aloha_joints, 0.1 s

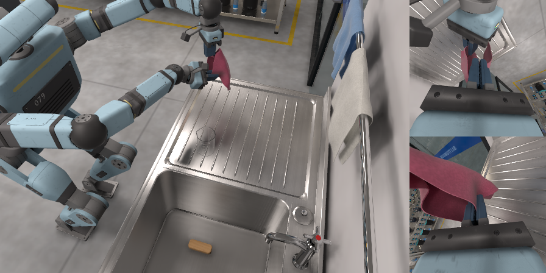R joints 98 -6 -100 72 -148 37 106, 700 264 1074, 72 61 -33, 45 -77 -45, 2. L joints 108 36 -89 77 102 -105 80, 680 270 1178, 0 0 -100, -61 79 0, 2. Torso joints 217. Camera 944 -663 1831, -19 62 -76, 96 29 0
[1.888, 0.631, -1.545, 1.345, 1.774, -1.833, 1.405, 0.02, 1.704, -0.103, -1.754, 1.256, -2.590, 0.642, 1.853, 0.02, 0.217]

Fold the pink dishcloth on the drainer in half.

[1.893, 0.655, -1.552, 1.373, 1.770, -1.811, 1.310, 0.00, 1.729, -0.094, -1.774, 1.280, -2.563, 0.659, 1.825, 0.00, 0.217]
